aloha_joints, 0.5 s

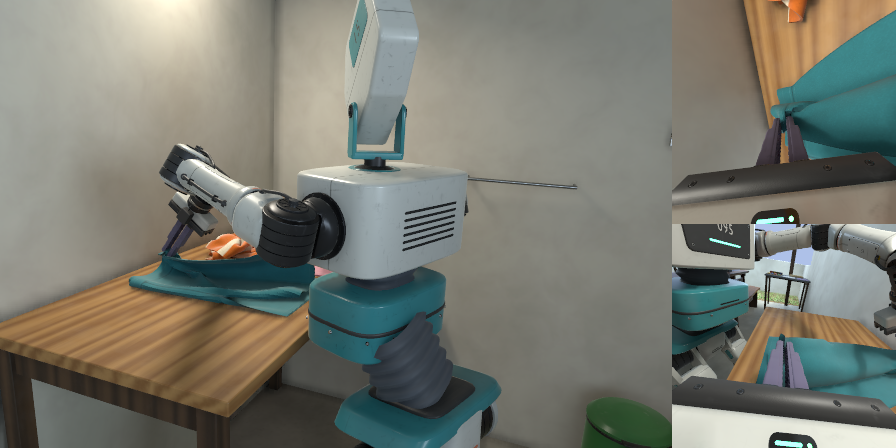R joints 73 59 -81 87 -25 82 -95, 404 -145 923, -35 89 -29, 93 36 1, 5. L joints 104 3 -118 58 -100 66 -9, 706 91 881, 55 22 -81, -75 -29 -59, 11. Torso joints 262. Base. Camera -545 769 1290, 66 -71 -23, -73 -69 4
[1.822, 0.051, -2.065, 1.005, -1.737, 1.156, -0.154, 0.09, 1.265, 1.024, -1.412, 1.511, -0.436, 1.430, -1.652, 0.04, 0.262, 0.000, 0.000, 0.000]

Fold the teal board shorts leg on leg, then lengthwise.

[1.892, 0.146, -2.037, 1.077, -1.675, 1.219, -0.240, 0.05, 1.297, 1.013, -1.405, 1.664, -0.318, 1.296, -1.577, 0.00, 0.262, 0.000, 0.000, 0.000]
